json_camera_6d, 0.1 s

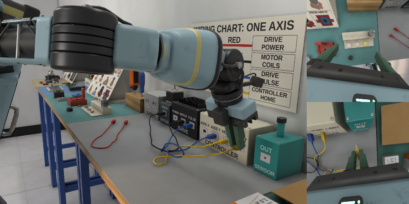R 206 101 687, 28 87 40, 57 18 -80, 11. L -358 -160 1362, 42 87 27, 18 22 -96, 110. Base. Camera 350, 0 -98 -22
{"right": {"position": [0.206, 0.101, 0.687], "rotation": [0.775, -0.450, 0.444, 0.567, 0.184, -0.802], "gripper": 0.011}, "left": {"position": [-0.358, -0.160, 1.362], "rotation": [0.892, -0.448, 0.063, 0.176, 0.216, -0.960], "gripper": 0.110}, "base": [0.000, 0.000, 0.000]}

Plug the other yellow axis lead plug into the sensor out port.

{"right": {"position": [0.227, 0.126, 0.696], "rotation": [0.814, -0.437, 0.383, 0.499, 0.189, -0.846], "gripper": 0.000}, "left": {"position": [-0.358, -0.160, 1.362], "rotation": [0.892, -0.448, 0.063, 0.176, 0.216, -0.960], "gripper": 0.110}, "base": [0.000, 0.000, 0.000]}
